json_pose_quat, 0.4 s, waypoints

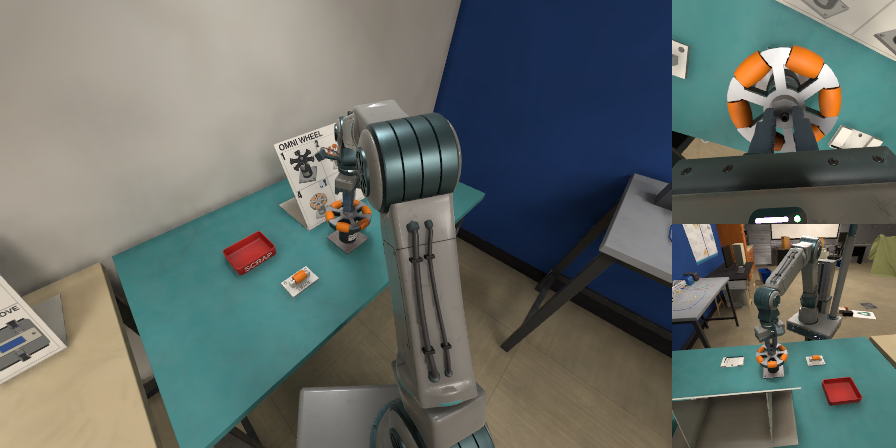R 596 91 146, 1 0 -100, 93 -38 1, 18. Base. Head -2 43. Camera 6 148 621, 73 -2 -68, -3 -100 0
{"arm": {"position": [0.596, 0.091, 0.146], "rotation": [0.003, 0.830, 0.557, 0.002], "gripper": 0.018}, "base": [0.000, 0.000, 0.000], "head": [-0.033, 0.750]}

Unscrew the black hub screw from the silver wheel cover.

{"arm": {"position": [0.596, 0.090, 0.145], "rotation": [0.003, 0.868, 0.497, 0.002], "gripper": 0.000}, "head": [-0.035, 0.750]}
